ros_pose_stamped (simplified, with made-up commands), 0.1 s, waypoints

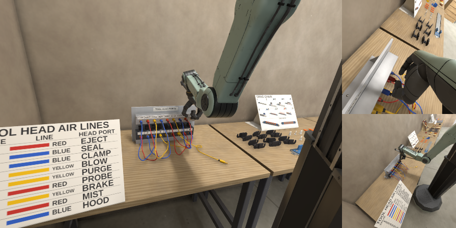R 388 -462 164, 35 12 -93, -71 -62 -34, 10, tips 22 36 129, 23 77 131, 8 52 86, -13 49 75. Base. Camera 103 386 491, 41 -85 -32, -89 -45 6
pose: {position: {x: 0.3885, y: -0.4616, z: 0.1640}, orientation: {x: -0.890, y: 0.417, z: -0.134, w: 0.131}}
gripper: {position: 0.0097}
thumb: {thumb_x: 0.0218, thumb_y: 0.0356, thumb_z: 0.1289}
index: {index_x: 0.0233, index_y: 0.0770, index_z: 0.1308}
middle: {middle_x: 0.0081, middle_y: 0.0518, middle_z: 0.0865}
ring: {ring_x: -0.0134, ring_y: 0.0494, ring_z: 0.0752}
base: {forward: 0.0000, left: 0.0000, turn_left: 0.000}

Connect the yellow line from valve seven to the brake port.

pose: {position: {x: 0.3445, y: -0.4408, z: 0.1868}, orientation: {x: -0.885, y: 0.426, z: -0.132, w: 0.133}}
gripper: {position: 0.0092}
thumb: {thumb_x: 0.0219, thumb_y: 0.0362, thumb_z: 0.1289}
index: {index_x: 0.0233, index_y: 0.0766, index_z: 0.1309}
middle: {middle_x: 0.0081, middle_y: 0.0528, middle_z: 0.0895}
ring: {ring_x: -0.0134, ring_y: 0.0489, ring_z: 0.0794}
base: {forward: -0.0010, left: 0.0000, turn_left: 0.000}
